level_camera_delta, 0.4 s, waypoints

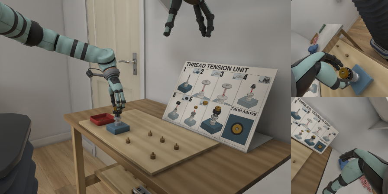R 94 -15 541, 0 100 0, 94 0 35, 81, tips 13 -10 103, 18 89 104, 3 89 105. L -114 254 868, 3 100 3, -55 -1 83, 35, tips 13 -15 104, 20 -63 105, 5 -63 105. Base. Camera 367, 0 24 97, 100 1 0

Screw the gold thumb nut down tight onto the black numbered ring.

R500500500500500500500 L499501500501418498501t500501500i500500500m500500500 B500500500
